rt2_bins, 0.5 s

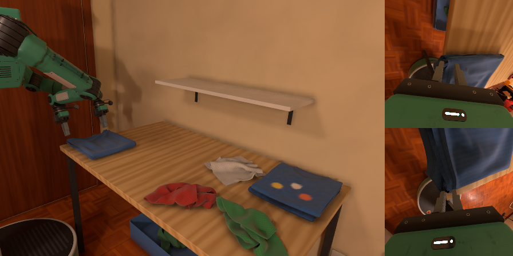R 360 110 58, 0 -45 -89, -1 -89 45, 17. L 598 116 57, -1 -44 -90, 1 -90 44, 26. Base. Camera -160 -1362 584, 69 65 -32, 69 -72 4

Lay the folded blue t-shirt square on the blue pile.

0 130 119 119 131 129 128 140 127 122 119 130 127 128 139 128 128 128
